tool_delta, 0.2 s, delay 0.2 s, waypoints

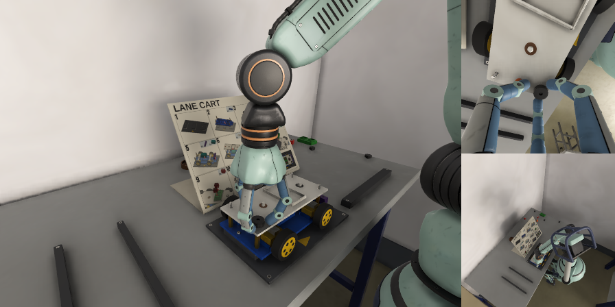R 48 268 352, 1 100 0, 52 0 -85, 32, tips 0 -24 147, 21 12 146, -21 12 146. Base. Camera 360, 0 37 93, 100 0 0

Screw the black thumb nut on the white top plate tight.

R499501500500500404499t500500499i500500500m499500500 B500500500
